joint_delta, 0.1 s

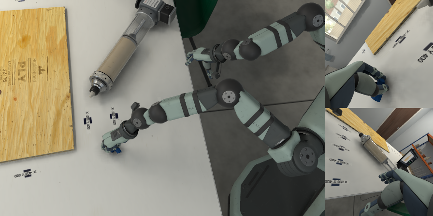R joints 138 -10 62 81 62 -16 2, 523 76 136, 0 0 -100, 100 0 0, 81, tips 13 -10 103, 18 89 104, 3 89 105, -11 90 102. L joints 118 -3 -46 75 -19 -18 50, 615 455 14, 0 0 -100, -64 -77 0, 12, tips 13 -24 106, 20 -47 107, 5 -51 106, -9 -34 55. Torso joints 505. Camera 38 1114 1679, 27 -45 -85, -81 -58 5

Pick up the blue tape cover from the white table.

L500500500500500500500488t501487496i499503497m500505497r500500498
